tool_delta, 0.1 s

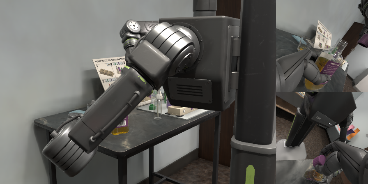R -3 166 1075, -1 100 -2, 18 -2 -98, 27, tips 13 20 104, 20 59 105, 5 61 105, -8 36 47, -18 35 43. L -77 315 1044, 89 24 39, 39 4 -92, 37, tips 14 -15 105, 16 -65 106, 2 -64 105, -11 -62 102, -24 -59 92. Base. Camera 397, 0 20 98, 100 1 0

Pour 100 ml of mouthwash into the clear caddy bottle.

R502501499500501500485t501511497i499495499m500494498r500499500l501499501 L515540525500500503486t497476494i502514498m502507498r500502500l501500500 B500500500
